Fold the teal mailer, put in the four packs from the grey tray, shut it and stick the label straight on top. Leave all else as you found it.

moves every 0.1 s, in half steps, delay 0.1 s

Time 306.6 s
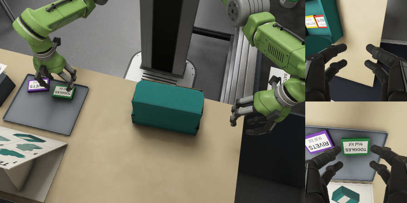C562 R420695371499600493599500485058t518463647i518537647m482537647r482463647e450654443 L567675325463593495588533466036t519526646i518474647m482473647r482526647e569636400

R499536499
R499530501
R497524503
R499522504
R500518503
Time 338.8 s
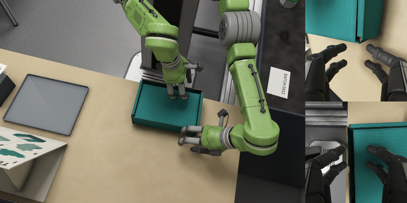C562 R525686362533595497478505403040t518472647i518528647m482529647r482472647e477644434 L530699319443580521578560483036t519526646i518474647m482473647r482526647e561638382

R429462503489502514500 L540472494494494509500
R405482499486502517500e473510524 L547472495497496509500
R395488501486502517500e472516526 L547472495499496510500
R393488501486502520500e473514527 L548472494499496510500
R395488501485504521500 L548472491497496511500
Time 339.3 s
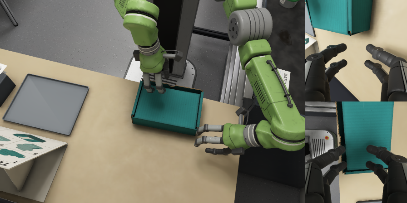C562 R503678362520597485476490403040t518472647i518528647m482528646r482472647e472643440 L542692316436575515573566484036t519526646i518474647m482473647r482526647e568636382

R397488502485504521500 L548472494497496511500
R400486502486504520500 L547470495497496509500
R415488504489502517500 L538474498499498507500
R453492502493500510500 L520486500
L504494501499500501500
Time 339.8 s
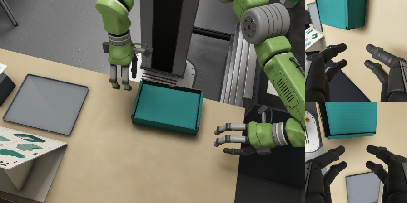C562 R478675361504596473476475406040t518472647i518528647m482528646r482472647e466646447 L554685314429569512568572485036t519526646i518474647m482473647r482526647e576631380

hold
hold
R499500504
hold
hold
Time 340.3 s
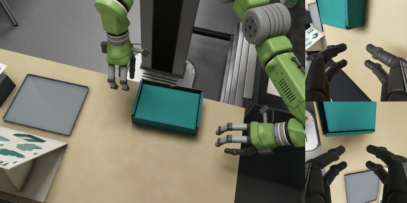C562 R478675361503596473477474406040t518472647i518528647m482528646r482472647e466647448 L554685314429569511568572485036t519526646i518474647m482473647r482526647e576631380

L497498503
L497498503
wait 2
B498500500
B488498500
B473496500
B459495500
